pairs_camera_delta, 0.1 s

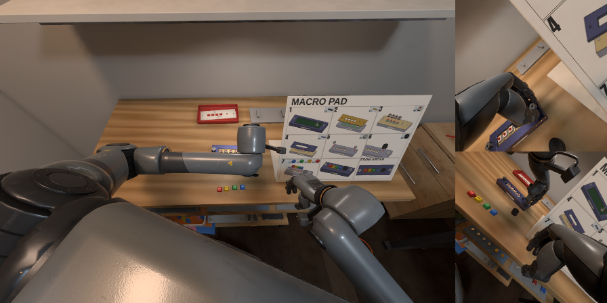R 213 146 554, 1 60 80, -16 -79 60, 31, tips 17 23 123, 26 71 125, 6 71 125, -13 40 67. L 94 -8 670, 0 56 83, -15 82 -55, 15, tips 16 -31 123, 25 -63 125, 6 -63 125, -13 -40 67. Head 22 56. Camera 595, 0 -56 -83

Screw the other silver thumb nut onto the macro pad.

R: position x=+0 y=+0 z=+0 grip=-1 thumb thumb_x=+0 thumb_y=+1 thumb_z=+0 index index_x=+0 index_y=+0 index_z=+0 middle middle_x=+0 middle_y=+0 middle_z=+0 ring ring_x=+0 ring_y=-1 ring_z=-1 | L: position x=+0 y=+1 z=+2 rotation rx=+0.0 ry=-2.3 rz=-3.6 grip=+1 thumb thumb_x=+0 thumb_y=+0 thumb_z=+0 index index_x=+0 index_y=+0 index_z=+0 middle middle_x=+0 middle_y=+0 middle_z=+0 ring ring_x=+0 ring_y=+0 ring_z=-1
